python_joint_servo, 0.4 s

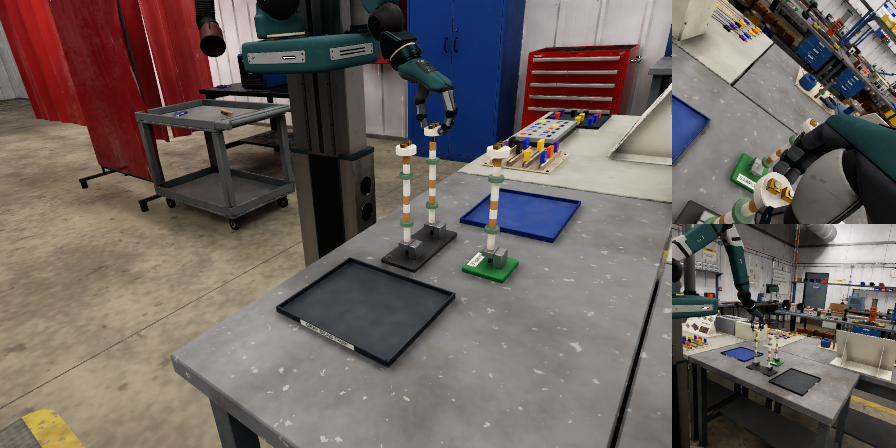R joints -80 38 125 -21 1, 135 489 268, -1 2 -100, 19 98 2, 34, tips 15 22 124, 21 70 125, 5 71 125. Torso joints 877. Base. Camera 969 905 473, -69 -59 -42, -62 78 -8
arm.servo_j([-1.388, 0.669, 2.181, -0.371, 0.015])
arm.gripper.move(0.034)
arm.move_thumb(0.015, 0.022, 0.124)
arm.move_index(0.021, 0.070, 0.125)
arm.move_middle(0.005, 0.071, 0.125)
torso.move(0.877)
base.move(0.000, 0.000, 0.000)

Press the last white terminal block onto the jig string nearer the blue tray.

arm.servo_j([-1.385, 0.671, 2.183, -0.373, 0.014])
arm.gripper.move(0.019)
arm.move_thumb(0.016, 0.031, 0.123)
arm.move_index(0.021, 0.064, 0.124)
arm.move_middle(0.005, 0.067, 0.124)
